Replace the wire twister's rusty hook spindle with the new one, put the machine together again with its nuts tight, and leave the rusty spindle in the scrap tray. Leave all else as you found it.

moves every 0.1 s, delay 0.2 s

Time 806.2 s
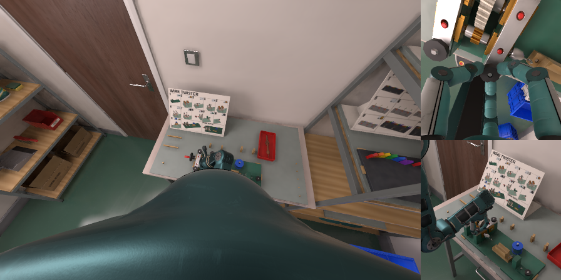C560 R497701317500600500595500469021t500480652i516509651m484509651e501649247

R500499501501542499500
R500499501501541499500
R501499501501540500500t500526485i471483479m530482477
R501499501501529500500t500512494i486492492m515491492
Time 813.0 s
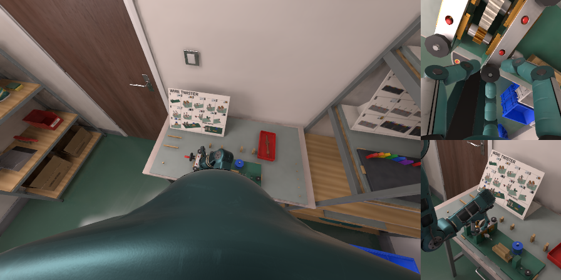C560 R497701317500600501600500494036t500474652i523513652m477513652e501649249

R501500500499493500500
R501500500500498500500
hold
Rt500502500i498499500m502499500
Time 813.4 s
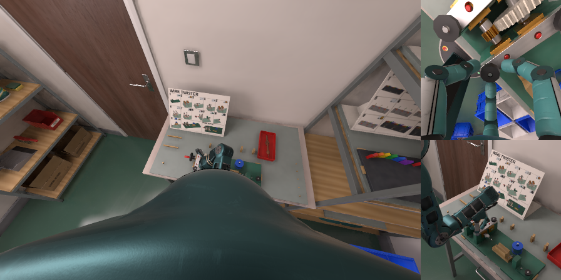C560 R497701317500600500598500519036t500474652i523513652m477513652e502649255

Rt500504500i496498500m504498500
hold
Rt500504500i496498500m504498500
Rt500504500i496498500m504498500
Rt500502500i497498499m503498499
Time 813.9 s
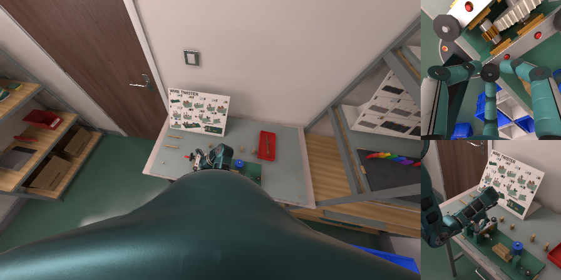C560 R497701317500600500598500519030t500477652i520512652m480512652e502649255

Rt500515493i481489489m519489489
R500500500t500527484i467481475m533481475
R500500500500503500500t500530481i465480471m535480471
R500499500500517500500t500529482i467481473m533481473
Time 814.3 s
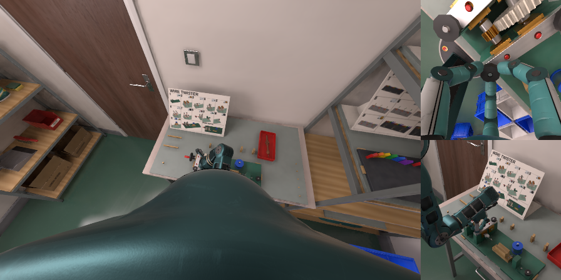C560 R497701317500600500598500519023t500479652i517510651m483510651e502649255

R500499500500532500500m533481474
R499499500500540500500t500529482i467481473m534480473
R499499500500542500500t500530481i466480472m534480472
R500499500501541499500
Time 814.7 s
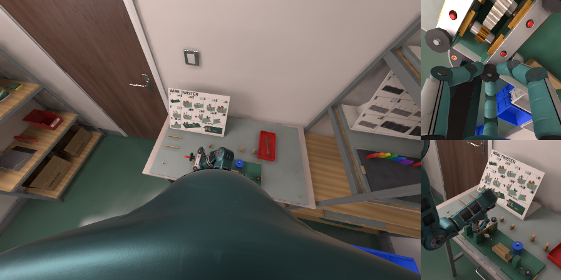C560 R497702317500600500599500487021t500480651i516509651m484509651e502649251

R500499500501541499500
R500499500500541500500
R500499501500541500500
R500499501501541499500
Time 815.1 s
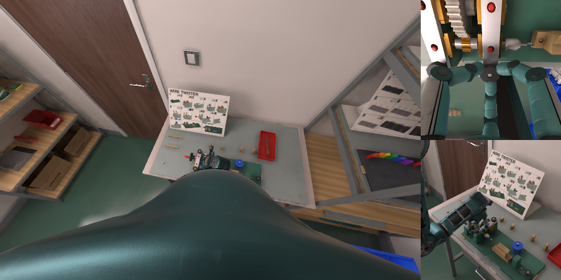C560 R497702316500600499573500431021t500480651i516509651m484509651e500649241

R500499501501539499500t500524486i473484480m528483480
R500498501501525500500t500508496i490494495m510494495
Rt500499500i501500500m500500501
R500499502t500499500m499500500
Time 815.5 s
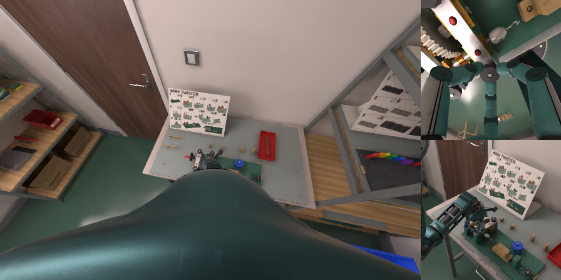C560 R497702317500600500524500403021t500480651i516509651m484509651e501648234

Rt500499500i501501500m499501500
Rt500498500m499500499
R500500501t500497500i502501499m499501499
Rt500498500
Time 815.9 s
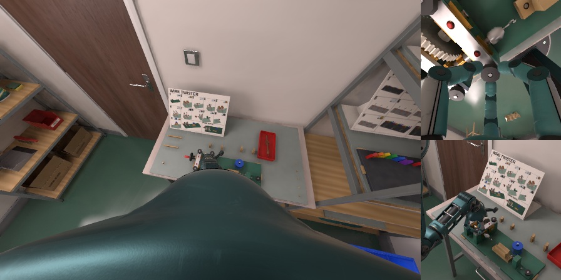C560 R497701317500600500521500402027t500478652i518510652m481511652e502648233

Rm500500499
hold
R500500499500497500500
R500500499499481500500
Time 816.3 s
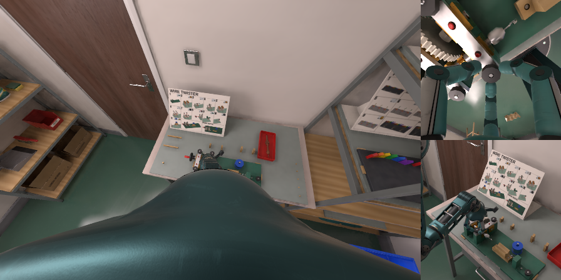C560 R497701317500600500521500402031t500475652i520511651m479512651e502648233

R500501499499463500500
R501501500500454500500t500499500i502501501m499501500
R501500501500452500500i503501501m498501501
R500500501500451501500t500499500
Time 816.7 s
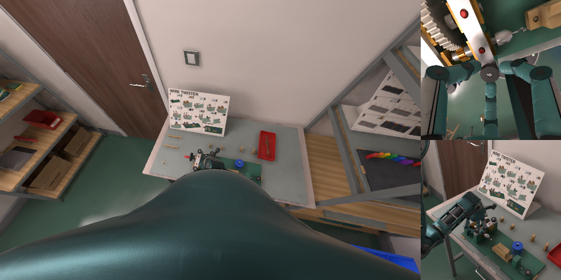C560 R497701316500600500555499416031t500475652i520511651m480512651e500648236

R500500501500450501500t500499501i502501501m498501501
R501500500500451500500t500499501
R501499500499453500500
R500500500499465500500t500499500
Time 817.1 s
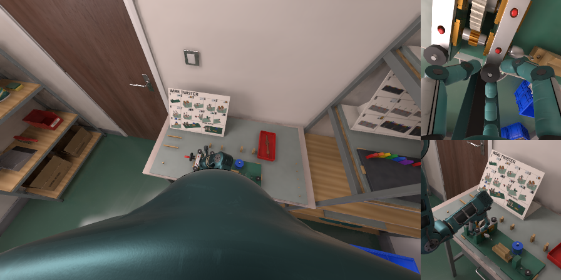C560 R497701317500600501597500475035t500474652i522513652m478513652e501649246

R499500501499480500500
R500500500499492500500
hold
R500500500500500500500
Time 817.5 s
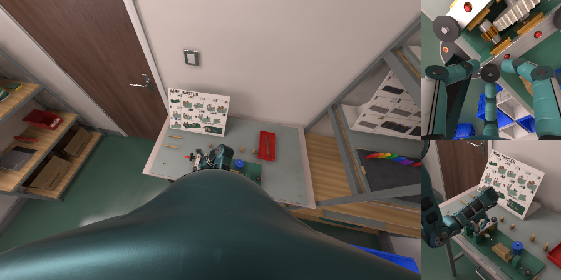C560 R497701316500600500598500519036t500473652i523513652m477513652e502649254

R500500500t500502500i499499500m501499500
Rt500505500i496498500m503498500
hold
Rt500505500i496498500m503498500
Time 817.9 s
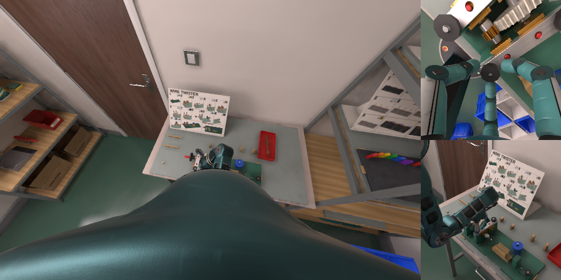C560 R497701317500600500598500519035t500474652i522513652m478513652e502649255

Rt500504500i496498500m503498500
Rt500501500m503498500
Rt500506497i493496497m506497497
Rt500519490i478487486m521488487
R500500500500502500500t500529483i466481474m533481475
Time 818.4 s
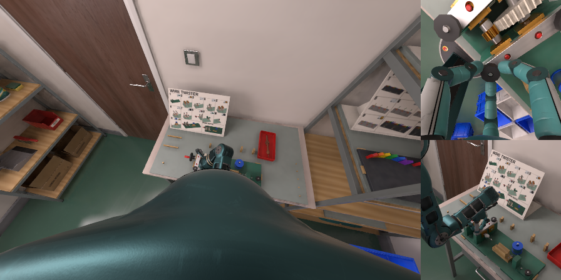C560 R497701316500600500598500519026t500478653i518511653m482511652e502649255

R500500500500515500500t500529483i467481474
R500499500500531500500t500530482i467481473m532481475
R500499500500540500500t500525486i472484480m527484481
R500499500500542499500t500521489i477486485m522487486
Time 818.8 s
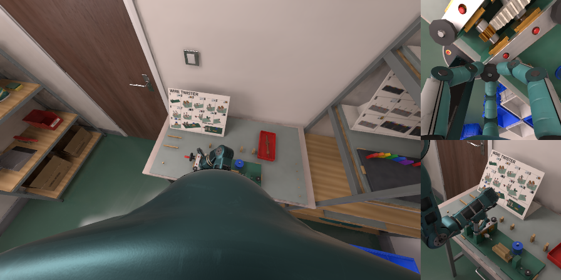C560 R497702316500600500600500504021t500480652i516509651m484509651e502649253

R500499501501541499500t500523488i475485483m524486484
R500500501501541500500t500526485i472483479m527484480
R500499501501541500500t500522488i477486484m523486485
R500499501500541499500t500521489i477486485m522486486
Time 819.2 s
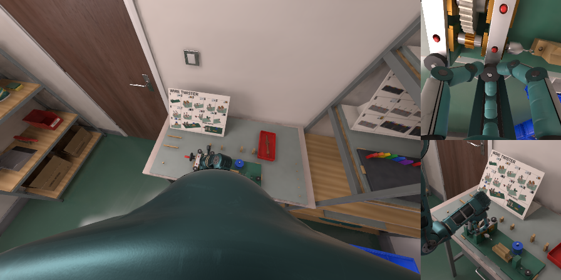C560 R497702317500600500583500445022t500480652i516509651m484509651e500649244

R500499501500541500500t500525487i473484481m526484482
R500499501501540500500t500528484i470482477m529482478
R500499501501526500500t500530482i467480474m532481475
Ri468480474m532481475
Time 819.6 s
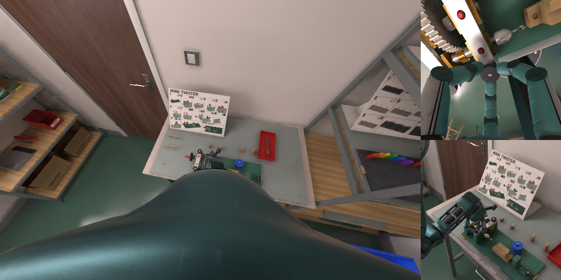C560 R497702317500600499536499407022t500480652i516509651m484509651e501648235

R501499502t500529482i468480474m531481475
Ri469481475m531481476
Rt500524487i474484481m526484482
Rt500509496i489493494m511493494
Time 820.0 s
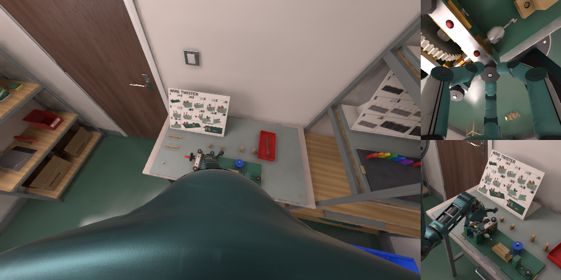C560 R497702317499600500521500402021t500480651i516509651m484509651e502648233

R501499502500500500500t500499500i500500501m500500501
Rt500499500i501500500m499500500
Rt500498500i501501500m499500500
Rt500498500i501501499m499500499
Rt500497500i502501499m499501499
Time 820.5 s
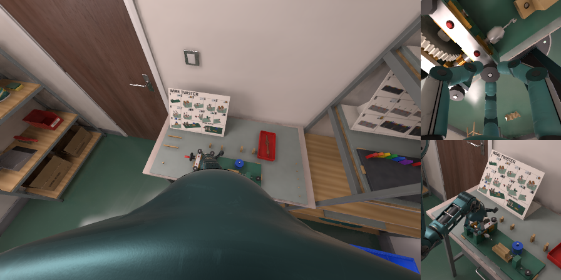C560 R497701317500600500521500402026t500478652i517510652m481511652e502648234

Ri502501499
Rm500500499
hold
R500500499500498500500
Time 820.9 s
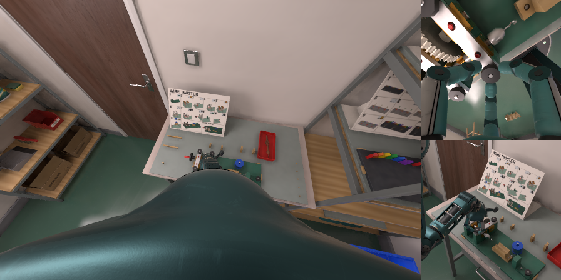C560 R497701317500600500521500402031t500475652i520511651m479512651e502648233

R500500499500483500500
R500501499499465500500
R500501500500455500500t500499500i502501501m500500501
R500500501500451500500m499501501
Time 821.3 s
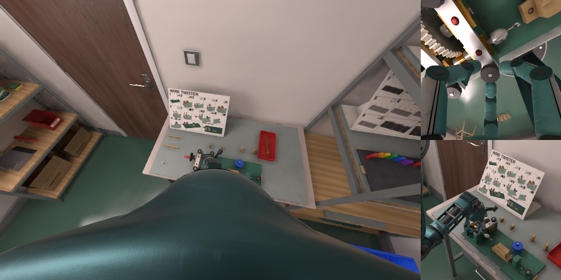C560 R497701317500600500538500407032t500475652i520512651m479512651e501648234

R500500501500450500500t500498500i503502501m498501501
R500499501500451500500i502501501
R500500501500451500500
R501500500499452500500
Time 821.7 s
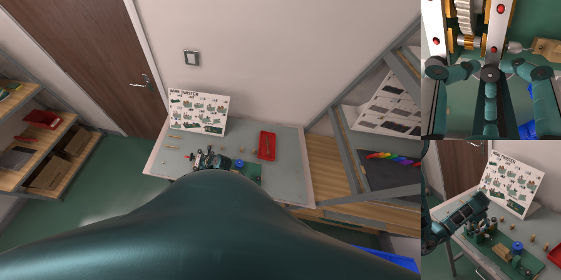C560 R497702317500600500590500456035t500474652i522513652m478513652e500649242

R500500500499464500500
R500500500499479500500
R500500500499491500500
R500500500500497500500
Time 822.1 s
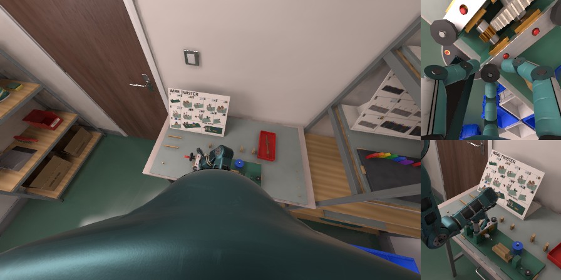C560 R496701316500600501599500514037t500473652i523513652m477513652e502649253

hold
Ri499499500
Rt500504500i496498500m503498500
hold
Ri496498500
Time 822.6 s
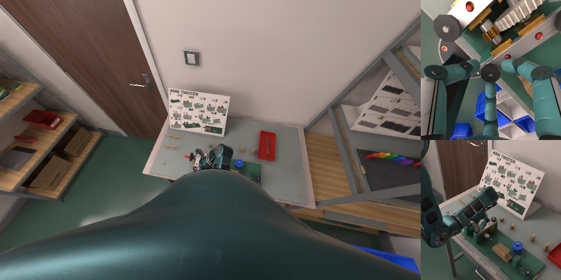C560 R497702317500600500598500520037t500473652i523513652m477513652e502649255

Rt500504500i496498500m503498500
Rm503498501
Rt500504501
Rt500509496i486492493m513493494
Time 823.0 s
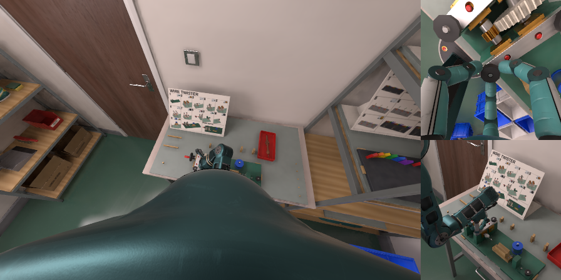C560 R497702317500600500598500519028t500477652i519511652m480511652e502649255

R500500500500501500500t500522488i471483480m528484481
R501500500500514500500t500527483i466480473m533481473
R500500500500530500500t500522487i472484480m528484480
R500499500500539500500t500522488m526485482
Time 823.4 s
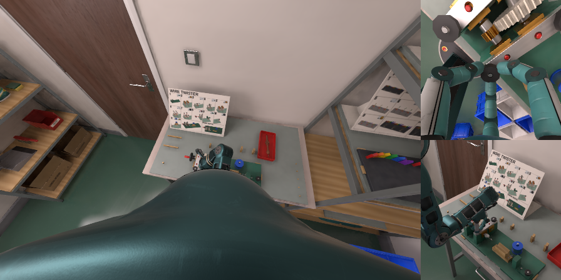C560 R497702316500600500599500517022t500480652i516509652m483510652e502649255

R500499500500542500500t500524486i471483478m529483479
R500499500500542500500t500526484i468482475m531482476
R500498501501541500500t500527484
R500498501501541500500i468481475m532481475
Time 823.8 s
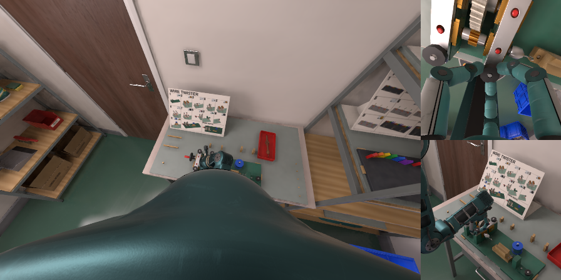C560 R497702317500600499591500460021t500480651i516509651m484510651e501649247

R500498501501541500500t500528483i467481474m533481474
R500498501501541500500
R500499501501540499500t500524486i471483479m529483479
R500498502501528500500t500511495i487492493m513492493
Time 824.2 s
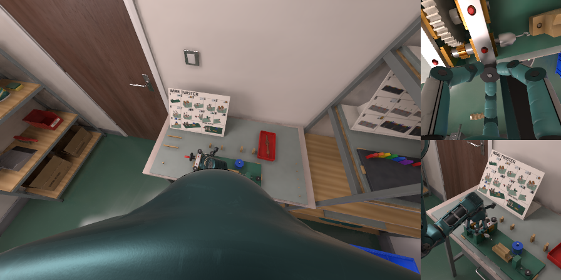C560 R497702317500600499551500414021t500480651i515509651m484509651e500648237

Rt500499500i500500501m500500501
R501499502500502500500t500499500i501500500m499500500
Rt500498500i501501499m499500499
R500500501t500498500i501501499m500500499
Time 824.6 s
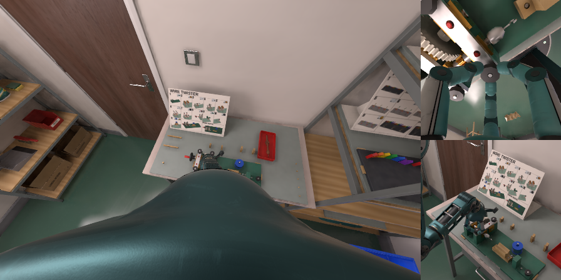C560 R497702317500600500521500402025t500479652i517510652m482511653e502648233

Rt500497500i502501499m499501499
Rt500499500i502501500
Rm500500499
hold
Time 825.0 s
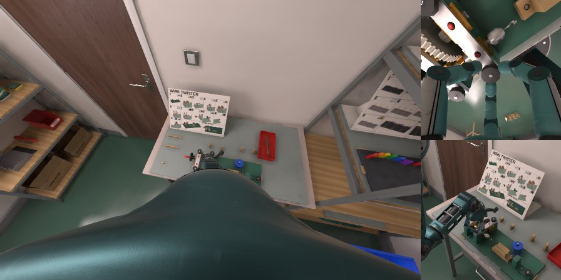C560 R497701317500600500521500402030t500476652i519511651m479512652e502648233

R500500500500499500500
R500500499499485500500
R500501499499466500500
R501501500500455500500t500499500i502501500m499500500
R500500500500452500500t500498501i503502501m498501501
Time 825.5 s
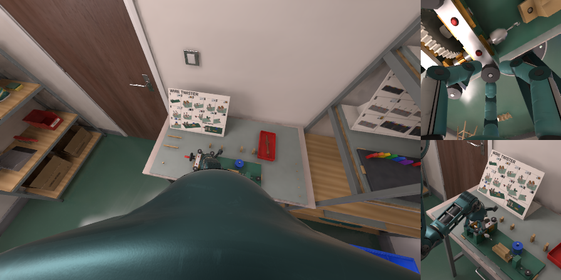C560 R497701317500600499536499407031t500476651i520511652m479512651e501648234

R500500501500451500500t500498501
R501500501500451501500
R501500501500451501500t500499500
R501499500500451500500t500499500
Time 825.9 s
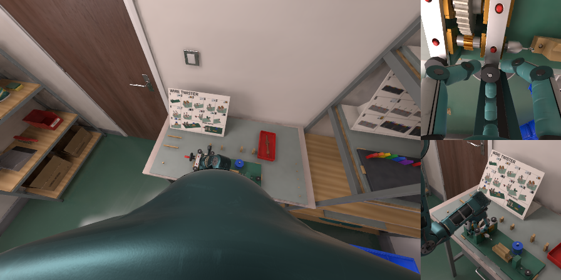C560 R497702317501600500589500454035t500474652i522513652m477513652e500649242

R500499500499462500500
R500500501499477500500
R500500500499490500500
R500500500
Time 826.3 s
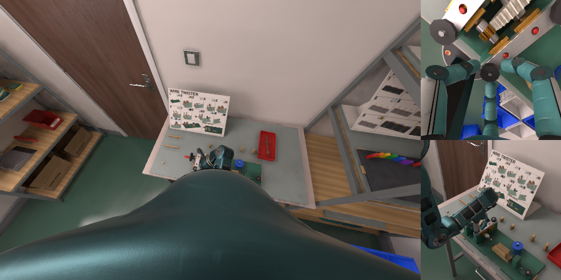C560 R497701317500600501599500514036t500473652i523513652m477513652e502649253

hold
Rt500501500i499499500m501500500
Rt500505500i496498500m504498500
hold
Rt500505500i496497500m504498500
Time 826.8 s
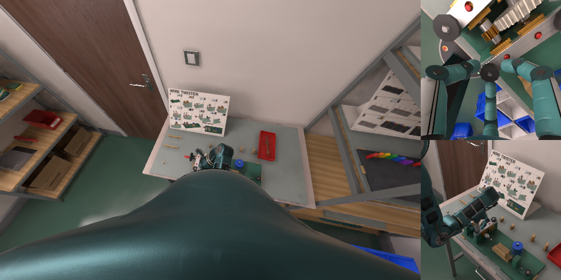C560 R497701317500600500598500519036t500474652i523513652m477513652e502649256

Rt500501500i498499500
Rt500511495i487493493m513493493
Rt500518491i478488487m522487487
Rt500519490i478487486m523487486
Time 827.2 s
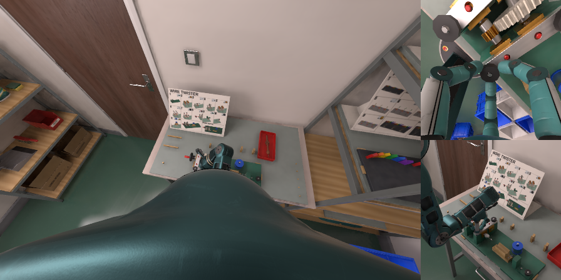C560 R497701317500600500598500519027t500478653i518511653m481511653e503649256

Rt500522488i475486483m525485483
R500499500500512500500
R501499500500529499500
R500499500500539499500t500522488m525485483
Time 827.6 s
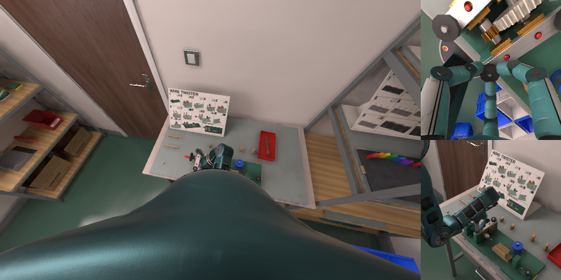C560 R497702317500600500598500519022t500479652i516509651m483510651e502649255

R500499500501541500500t500524487i475485482m526484482
R500499500501542500500t500527485i471483478m530482478
R500499500501542500500t500524487i474484482m527484481
R500499501501541500500t500525486i473484480m528483480
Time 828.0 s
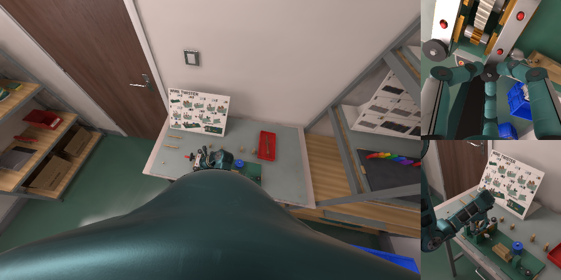C560 R497702317500600499595500469022t500480652i516509651m483510651e501649247

R500499501500541500500t500527484i471483478m530482477
R500499501500541499500t500525486i473484481m528483480
R500499501501541499500t500528484i470482477m531481476
R500499502501529500500t500531480i467480472m534479471
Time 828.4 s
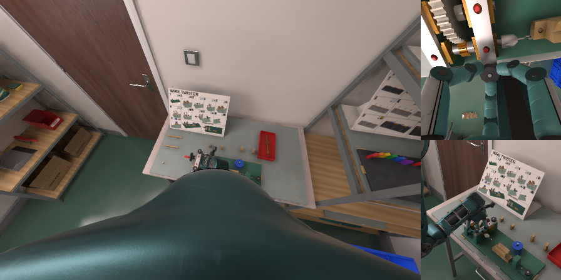C560 R497702317499600499559500419021t500480651i515509651m484510651e500648237

R500499502501512500500i466480472m535479471
Rm535479471
Rt500531480i466479471m535479470
R500499502500500500500t500529483i468481475m533480474
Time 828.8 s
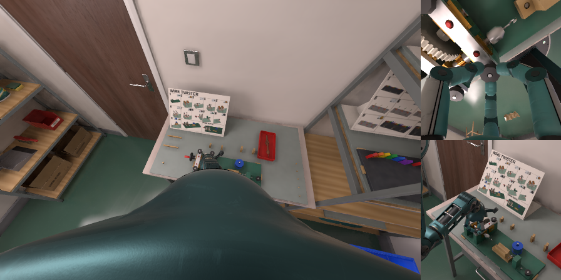C560 R497702317500600500521500402021t500480651i515509651m484509651e502648234

Rt500514494i484490491m516490491
Rt500499500i500500501m500500501
Rt500499500i501500500m499500500
Rt500499499i501501499m499500499
Rt500499499i501501499m499500499
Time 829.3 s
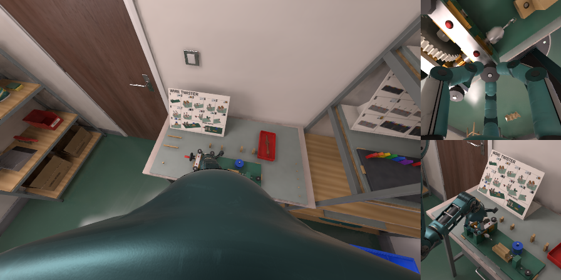C560 R497702317500600500521500402023t500479652i516509651m483510652e502648233

Rt500497499i502501499m499501499
R500500501t500498500
R500500500500499500500
R500501499499486500500
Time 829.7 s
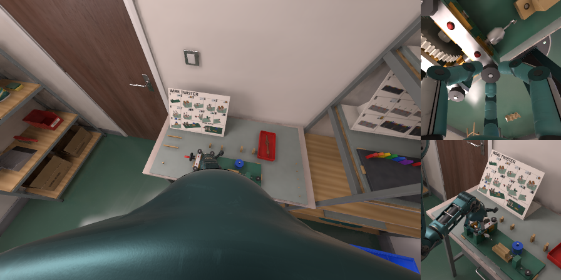C560 R497701317500600501521501402029t500477651i519511651m480512652e502648233

R501501499499467500500
R501500500499456500500i501501500m499500500
R500500500500452500500t500499501i503502501m498501501
R500500501500451501500t500498501
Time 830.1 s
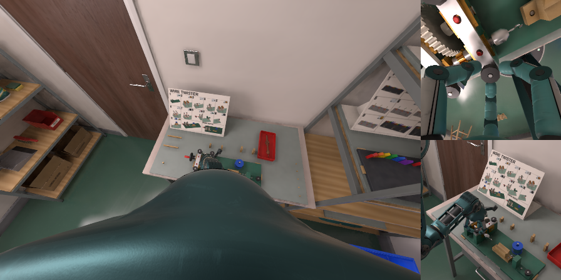C560 R497702317500600500543500410030t500476651i519511651m479512651e501648235

R500500501500451501500t500498501i503502501m498501501
R500500500500451500500i502501501
R500500500500451500500
R500499500499461500500
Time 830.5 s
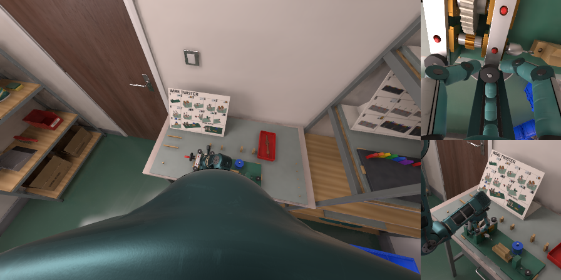C560 R497702317500600500592500460035t500474652i522513652m478513652e500649245

R500500500499476500500
R500500500499489500500t500499500
R500500499499496500500
hold
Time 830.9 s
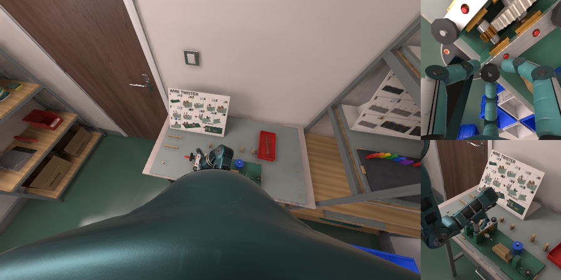C560 R497702316500600501599500516036t500474652i523514652m477513652e502649254

hold
Rt500504500i496498500m504498500
hold
Rt500504500i496498500
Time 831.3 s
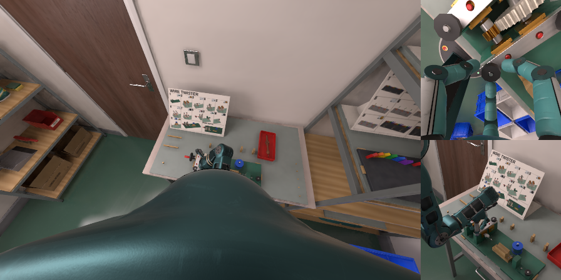C560 R497702316500600500598500520037t500473652i523514652m477513652e502649255

Rt500504500i496498500m504498500
Rt500504500i496498500
Rt500507497i491495496m509495496
Rt500520489i475485483m525485483
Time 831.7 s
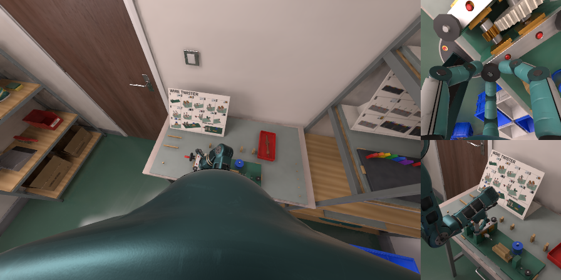C560 R497702316500600500598500519027t500478652i519511652m481511652e502649255

Rt500530481i463479469m537479469
R500499500500511500500t500528483i465480472m534480472
R500499500500528500500t500529481i465480471m535480471
R500499500500538500500t500530480i464479470m535480470
R500498500501541500500
